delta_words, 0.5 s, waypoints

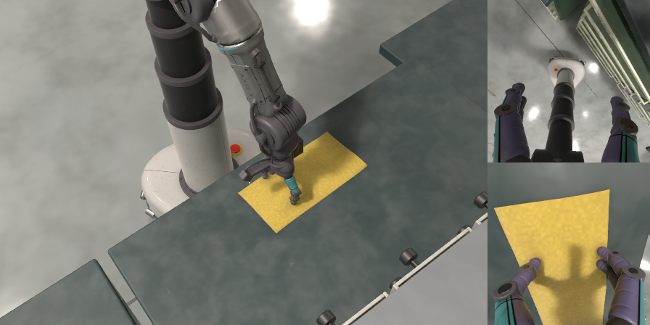R -2 799 499, 0 100 0, -58 0 82, 57, tips 0 -35 96, 8 34 97, -8 34 97. L 53 605 885, 0 100 0, -17 0 -99, 83, tips 0 50 96, 8 -49 97, -8 -49 97. Camera 1692, -7 82 57, 100 8 0

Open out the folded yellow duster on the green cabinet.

R left 38 up 41 near 3 tipleft 1 close 1i500500501m500500501 L right 0
